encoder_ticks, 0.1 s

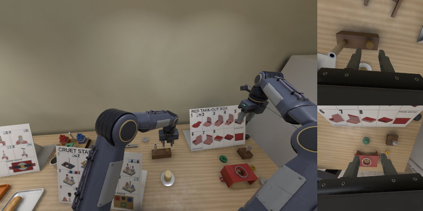R joints 27 26 16 56 -26 94 -29, 491 -458 325, -1 0 -100, 22 -97 -1, 48. L joints -36 55 -6 77 -14 59 47, 488 -64 119, 0 0 -100, 10 -100 -1, 39. Torso joints 595. Base. Camera 61 -4 744, 80 -1 -60, -1 -100 0
2357,2341,2226,2681,1750,3121,1714,48,1634,2678,1981,2928,1887,2723,2578,39,595,0,0,2048

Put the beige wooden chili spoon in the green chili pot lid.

2357,2341,2226,2682,1750,3121,1714,48,1642,2706,1978,2941,1884,2677,2581,39,595,0,0,2048
